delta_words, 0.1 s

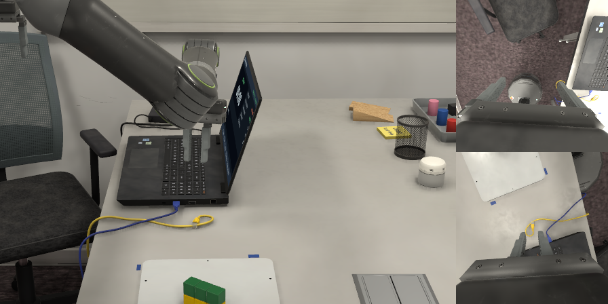R -65 617 1467, -5 97 -23, -98 0 22, 25. L -530 460 1708, 0 100 0, 100 0 1, 110. Camera 778, 0 38 92, 100 0 0

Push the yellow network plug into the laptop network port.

R down 14 tipaway 0 L left 1 down 15
